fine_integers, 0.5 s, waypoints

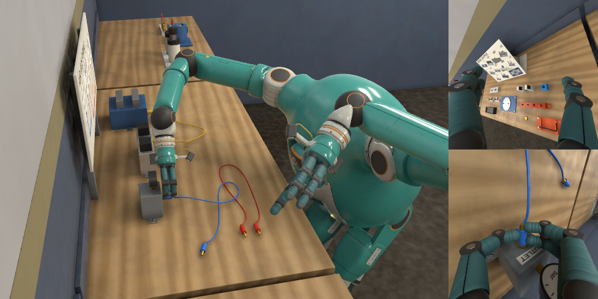R 536 -123 41, 22 58 -78, 21 75 62, 5, tips 0 -13 129, 12 8 130, -12 10 131. L 498 361 333, 83 25 -50, -23 -67 -71, 126, tips 0 75 145, 12 -74 147, -12 -74 147. Base. Camera 934 906 859, -42 -75 -51, -87 49 0
53619,-12277,4148,4183,28099,9714,542,0,-1330,12925,1151,808,13024,-1152,1035,13055,49841,36064,33264,-21861,7492,-10786,12610,0,7512,14546,1152,-7405,14655,-1151,-7405,14655,0,0,0

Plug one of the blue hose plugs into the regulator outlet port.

54158,-12569,4181,4226,27984,9699,0,0,39,12010,1152,-356,12303,-1152,-251,12309,50078,35978,33161,-21870,7504,-10760,12610,0,7516,14544,1151,-7410,14652,-1152,-7410,14652,-3,-17,-4
